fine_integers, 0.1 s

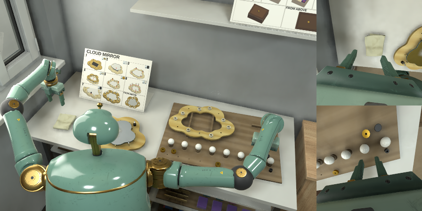R 294 -723 89, 0 1 -100, -39 -92 -1, 32. L 674 269 141, 0 -1 -100, -46 -89 0, 70. Base. Camera -585 -162 1163, 76 -7 -65, -7 -100 2
29418,-72263,8893,-30736,6200,19,3245,67416,26934,14132,30455,-7481,41,6980,0,0,0

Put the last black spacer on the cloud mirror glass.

27270,-76499,8498,-30998,5272,23,2843,67440,26931,14108,30457,-7481,34,6980,-15,-2,0
